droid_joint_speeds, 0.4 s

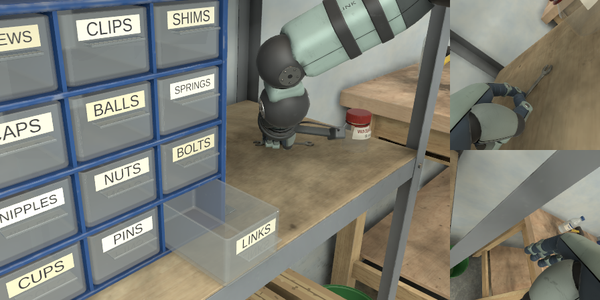R joints 137 -15 74 57 79 -18 -18, 528 92 223, 0 0 -100, 100 0 0, 81, tips 13 -10 103, 18 89 104, 3 90 105, -11 90 102. L joints 118 4 -56 100 -63 28 -15, 543 416 -5, 24 -1 -97, -97 2 -24, 0, tips 28 -65 79, 23 -92 102, 4 -34 53, -8 -32 49. Torso joints 722. Camera -204 522 339, 91 -1 -40, 0 -100 1

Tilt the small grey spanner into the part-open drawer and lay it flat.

[0.00, 0.00, 0.00, 0.00, 0.00, 0.00, 0.00, 0.00, 0.000, 0.000, 0.000, 0.000, 0.000, 0.000, 0.000, 0.000, 0.000, 0.000, 0.000, 0.000, 0.13, -0.57, 0.24, 0.48, 0.90, 0.20, 1.04, 1.00, 0.000, 0.000, 0.000, 0.000, 0.000, 0.000, 0.000, 0.000, 0.000, 0.000, 0.000, 0.000, 0.000]
